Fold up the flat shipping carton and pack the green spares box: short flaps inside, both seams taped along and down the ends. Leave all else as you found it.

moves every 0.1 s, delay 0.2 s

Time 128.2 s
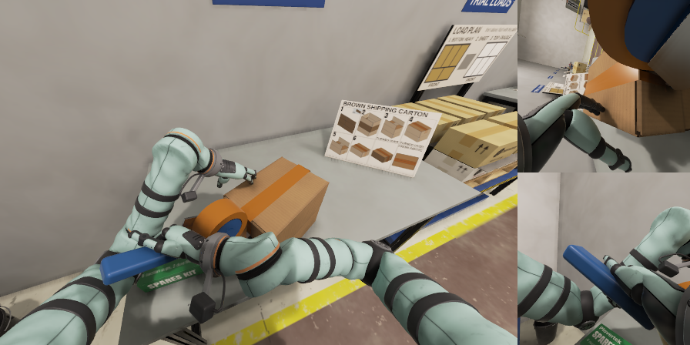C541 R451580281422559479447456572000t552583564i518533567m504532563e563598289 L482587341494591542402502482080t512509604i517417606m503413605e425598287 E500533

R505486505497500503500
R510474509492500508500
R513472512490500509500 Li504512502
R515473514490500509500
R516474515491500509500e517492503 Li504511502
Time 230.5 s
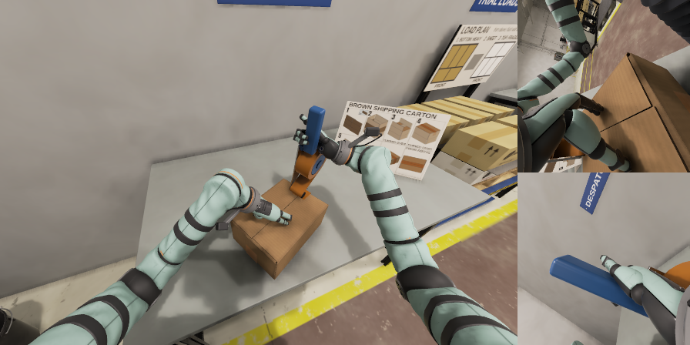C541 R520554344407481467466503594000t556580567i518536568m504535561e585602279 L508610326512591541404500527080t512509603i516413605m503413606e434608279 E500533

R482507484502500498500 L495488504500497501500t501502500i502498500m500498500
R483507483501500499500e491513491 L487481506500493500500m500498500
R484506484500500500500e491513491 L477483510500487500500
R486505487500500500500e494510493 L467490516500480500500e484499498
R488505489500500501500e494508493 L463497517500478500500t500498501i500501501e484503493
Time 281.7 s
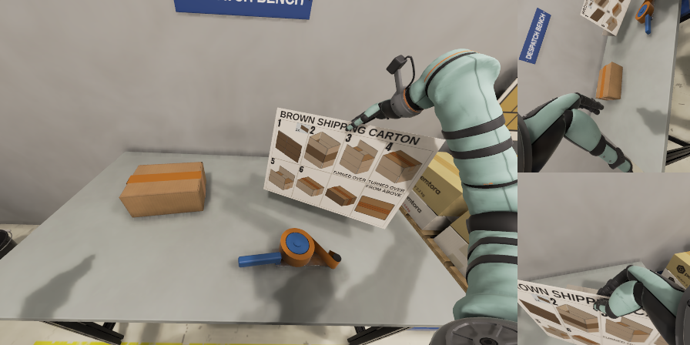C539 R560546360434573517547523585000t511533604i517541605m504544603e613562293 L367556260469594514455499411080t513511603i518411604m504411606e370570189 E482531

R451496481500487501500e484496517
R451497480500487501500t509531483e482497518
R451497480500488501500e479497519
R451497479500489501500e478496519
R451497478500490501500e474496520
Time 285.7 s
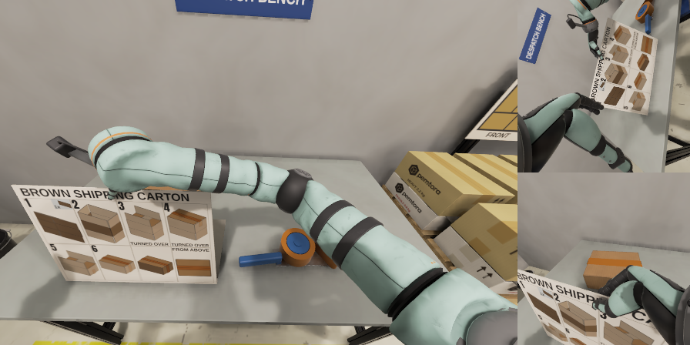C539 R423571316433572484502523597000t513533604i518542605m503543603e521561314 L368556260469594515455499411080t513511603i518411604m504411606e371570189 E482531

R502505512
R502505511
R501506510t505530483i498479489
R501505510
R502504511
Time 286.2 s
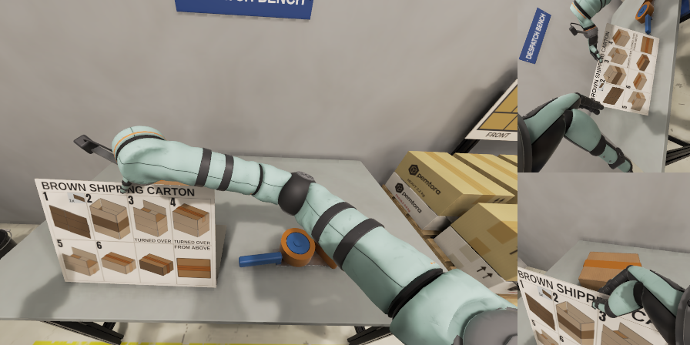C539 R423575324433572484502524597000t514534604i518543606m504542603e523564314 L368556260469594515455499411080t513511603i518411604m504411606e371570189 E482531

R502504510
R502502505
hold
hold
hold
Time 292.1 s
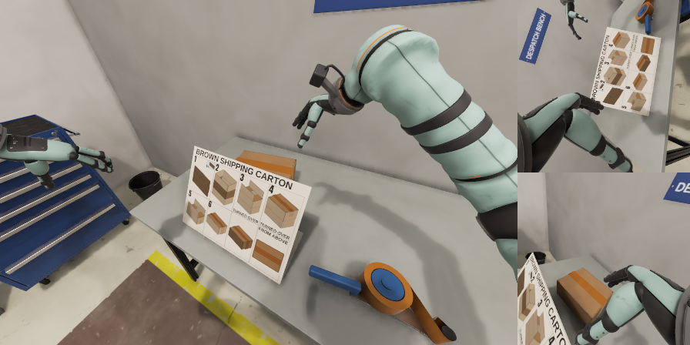C539 R524546342459591507502493600081t513490603i518589604m503589605e593551283 L401556321481594528416499445080t513511603i518411604m504411606e369569258 E512531

R537497468509475482500e525505481
R538497468508475482500e524503480
R538496468508475482500e523503479
R538497467508475482500e522503478
R538497467508475482500e521502476
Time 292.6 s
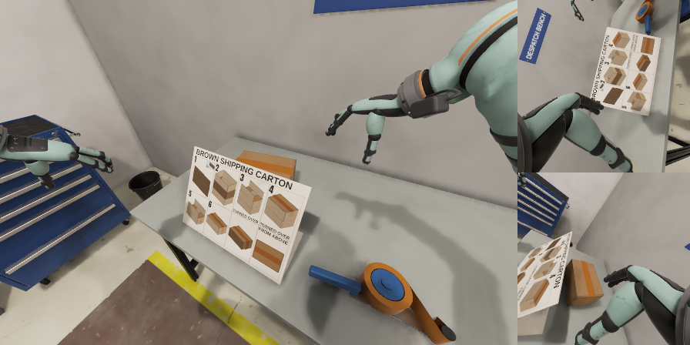C539 R546544325487599512451483586081t513490603i518589604m503589605e608554273 L401556321481594528416499445080t513511603i518411604m504411606e369570258 E512531

R537497466508474482500e521502474
R537497465508475482500e519502474
R528498473506481486500
R513498487502491493500
hold
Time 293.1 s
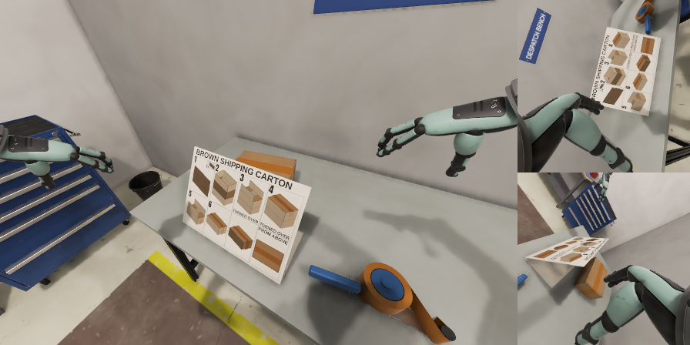C539 R568543308511595530414494550081t513490603i518589604m503589605e620556259 L401556321481594528416499445080t513511603i518411604m504411606e369570258 E512531

hold
hold
R500499499500500500500
R501499498
hold
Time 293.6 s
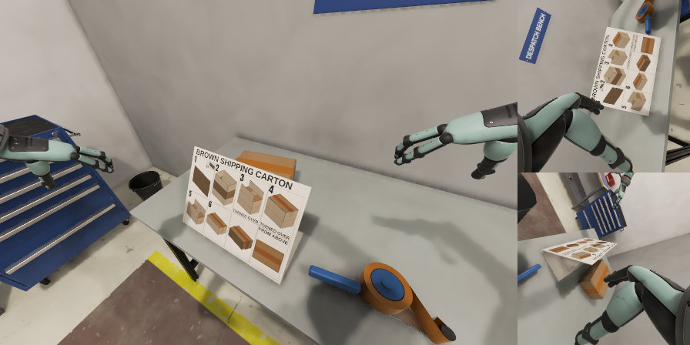C539 R571543306515593533410499543081t513490603i518589604m503589605e622555256 L401556321481594528416499445080t513511603i518411604m504411606e369570258 E512531

hold
hold
hold
hold
hold
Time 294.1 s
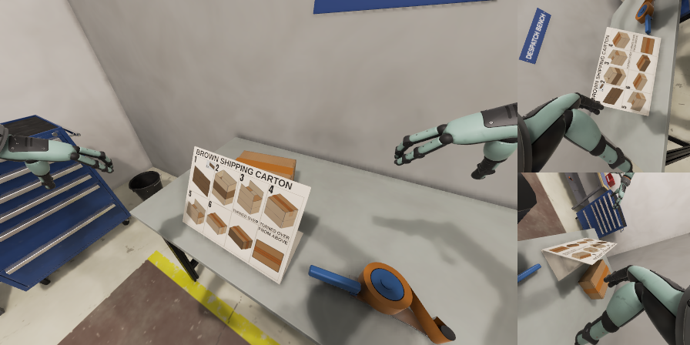C539 R571543306515593533410499543081t513490603i518589604m503589605e622556256 L401556321481594528416499445080t513511603i518411604m504411606e369570258 E512531

hold
hold
hold
hold
hold
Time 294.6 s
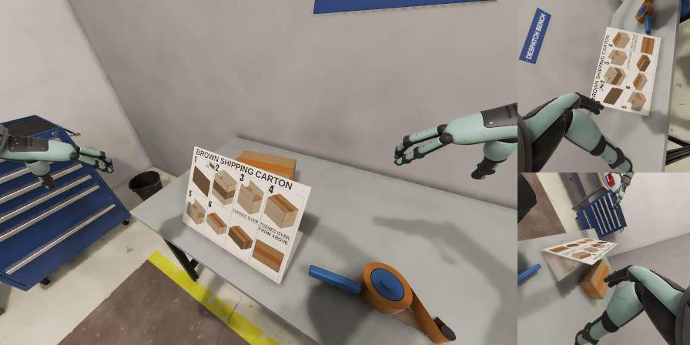C539 R571543306515593533410499543081t513490603i518589604m503589605e622556256 L401556321481594528416499445080t513511603i518411604m504411606e369570258 E512531

done
